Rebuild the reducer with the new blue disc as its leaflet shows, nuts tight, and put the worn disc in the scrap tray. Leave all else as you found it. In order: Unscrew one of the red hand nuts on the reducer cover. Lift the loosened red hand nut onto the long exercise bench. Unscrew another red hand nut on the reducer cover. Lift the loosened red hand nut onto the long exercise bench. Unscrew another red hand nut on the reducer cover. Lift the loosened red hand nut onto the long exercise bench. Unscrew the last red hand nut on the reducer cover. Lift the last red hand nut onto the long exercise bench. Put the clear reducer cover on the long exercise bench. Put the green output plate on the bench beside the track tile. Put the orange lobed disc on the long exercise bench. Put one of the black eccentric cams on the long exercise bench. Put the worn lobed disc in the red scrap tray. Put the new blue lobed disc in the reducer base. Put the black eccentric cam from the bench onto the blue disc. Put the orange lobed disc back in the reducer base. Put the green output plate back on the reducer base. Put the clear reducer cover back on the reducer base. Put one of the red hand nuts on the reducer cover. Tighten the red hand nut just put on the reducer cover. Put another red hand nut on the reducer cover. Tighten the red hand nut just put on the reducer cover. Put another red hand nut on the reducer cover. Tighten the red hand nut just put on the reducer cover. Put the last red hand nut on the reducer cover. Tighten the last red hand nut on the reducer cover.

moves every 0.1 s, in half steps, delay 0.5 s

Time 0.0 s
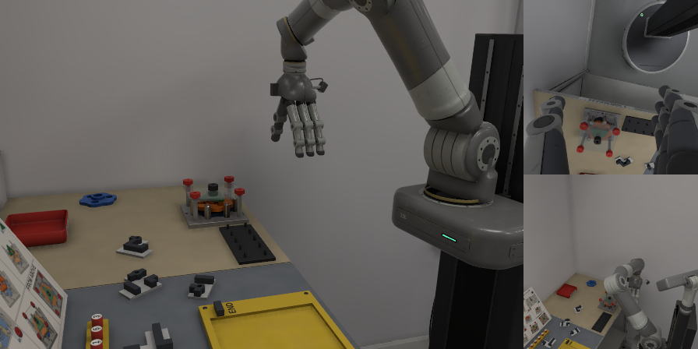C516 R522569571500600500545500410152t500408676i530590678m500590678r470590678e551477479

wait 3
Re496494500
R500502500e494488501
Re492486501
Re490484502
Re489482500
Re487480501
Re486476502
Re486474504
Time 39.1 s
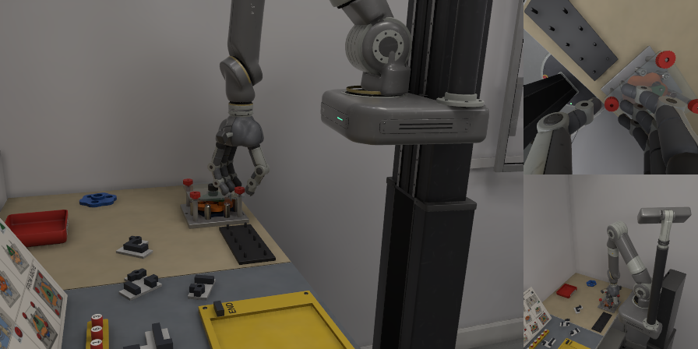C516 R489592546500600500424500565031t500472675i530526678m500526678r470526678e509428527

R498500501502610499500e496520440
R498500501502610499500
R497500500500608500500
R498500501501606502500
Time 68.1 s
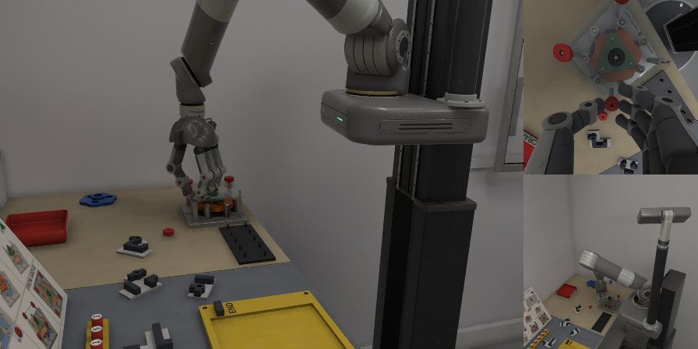C516 R462592538500600500593500462021t500479675i530520677m500523678r470520677e503458477

R503498500498384501500i500499500r500499500
R503500500498384501500
R501500502500384500500r500499500
R501498502500386500500i500499500m500490497r500499500
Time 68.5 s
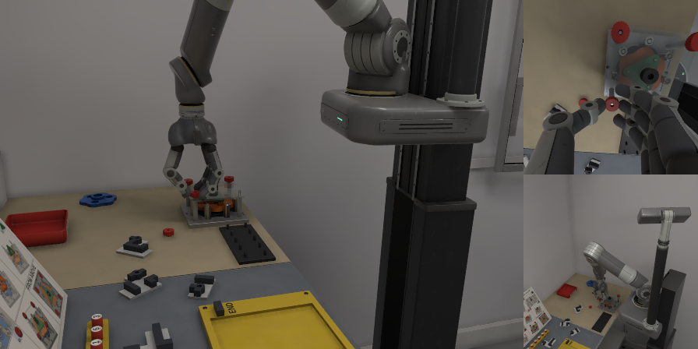C516 R462592538501600500590499543020t500480674i530515676m500523678r470516676e503449487

R501498502500386500500
R501500502500384500500
R500500503499384498500
R500500503499386498500
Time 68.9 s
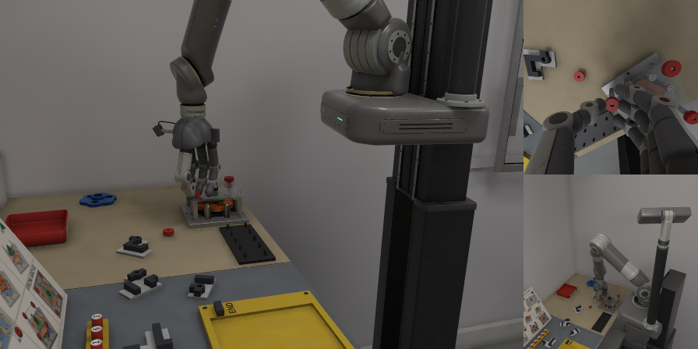C516 R462592538500600500512500599019t500480675i530515676m500523678r470515676e502440503

R500500503500386500500
R500500503500384500500
R500500503499384498500
R498500501499384498500
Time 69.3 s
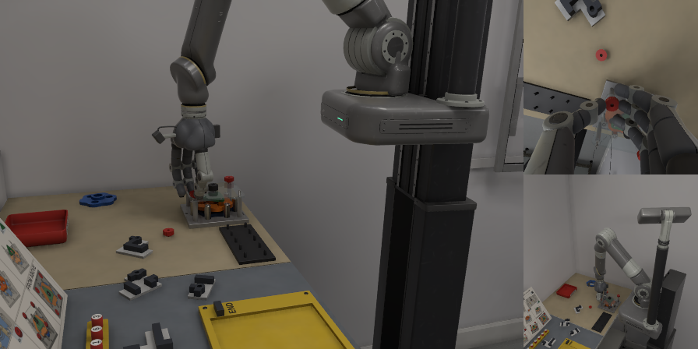C516 R463592538500600500431500572019t500480675i530514676m500523678r470515676e502435515

R498500501499384498500e500496540
R498500501500386500500
R498500501500386500500
R498500501499384498500
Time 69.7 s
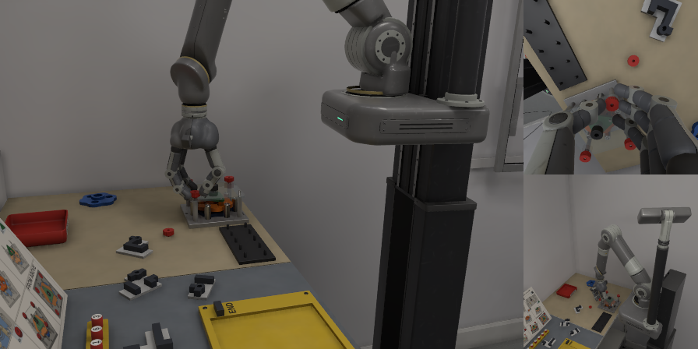C516 R463592538500600500400500491019t500480675i530514676m500523678r470514676e503433526

R497500500499384498500
R497500500500386500500
R499500498500386500500
R499500498500384500500
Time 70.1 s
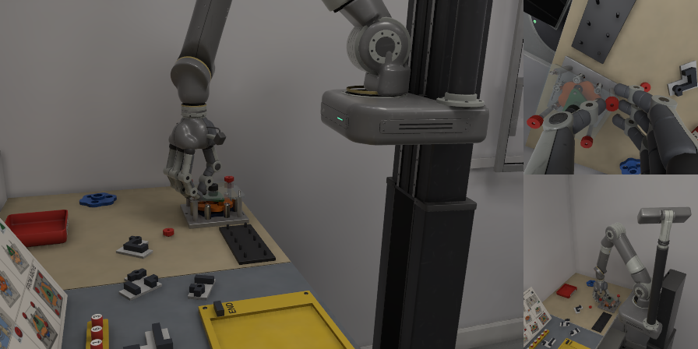C516 R463592539500600500444500417019t500480675i530514676m500523678r470514676e503432535

R499500498500384500500e502504536
R500500500500386500500m500488497
R502500499500386500500
R502500499500386500500
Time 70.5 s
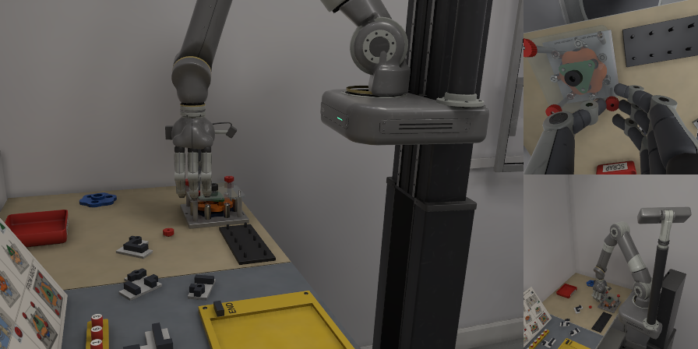C516 R462592539500600500519500402019t500480675i530514676m500523678r470514676e503433543

R500500500500410500500
R500500500500440500500
R500500500500468500500
hold
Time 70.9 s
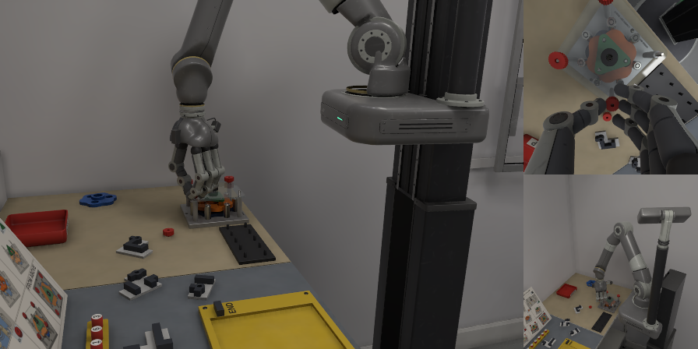C516 R462592538500600500588500453019t500480675i530514676m500523678r470514676e503434551

hold
Rt500508498m500490497r500499500
R501500502500506500500t500503499m500496499
R501500502500516500500t500499500m500501500r500501500
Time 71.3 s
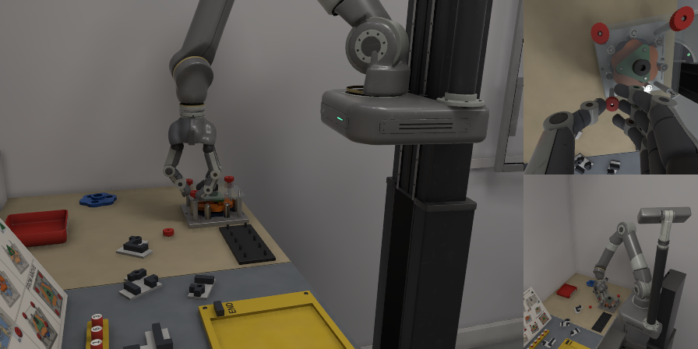C516 R462592538500600500599500513019t500480675i530514676m500523679r470514676e504436559

R501500502500530500500t500498500i500502500m500502500r500503500
R501500502500562500500t500497500i500504500m500503500r500504500
R501500502500594500500t500496500i500505500m500504500r500505500e497492463
R500500500500608500500t500494500i500508501m500503500r500507501
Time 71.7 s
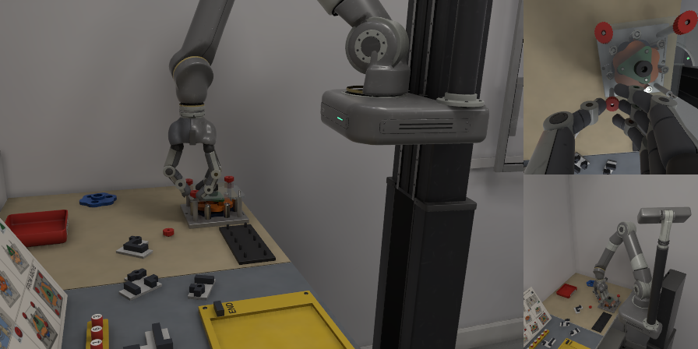C516 R462592538500600500599500512020t500480675i530514676m500523679r470514676e504436559

R500500500500610500500t500494500i500508501m500501499r500507501
R501500502500610500500t500497500i500506501m500499499r500506501
R501500502500610500500i500504501r500504501
R503500500500608500500
